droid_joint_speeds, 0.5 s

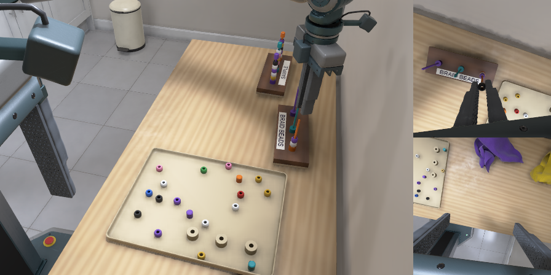R joints 120 57 -89 115 -63 106 -118, 479 -312 369, 0 0 -100, 0 -100 0, 128. L joints 92 26 -89 62 -89 92 -121, 766 226 160, 0 0 -100, 39 -92 0, 14. Torso joints 755. Base. Camera 669 -450 655, -13 72 -68, 98 18 0

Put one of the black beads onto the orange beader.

[0.00, 0.00, 0.00, 0.00, 0.00, 0.00, 0.00, 0.00, -0.11, 0.02, -0.03, 0.05, -0.06, -0.12, 0.03, 1.00, 0.000, 0.000, 0.000, 0.000]
